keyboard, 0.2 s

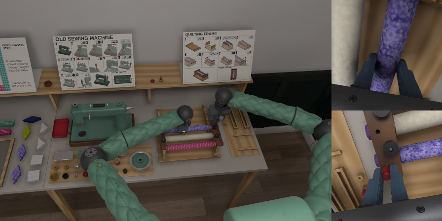R 338 1233 912, 0 100 0, -99 0 -11, 13. L 136 1294 885, -3 98 21, -11 -21 97, 33. Base. Camera 1391, 3 78 62, 100 -4 0

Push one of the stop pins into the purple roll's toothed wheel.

R> f2 s1 x5 L> x3
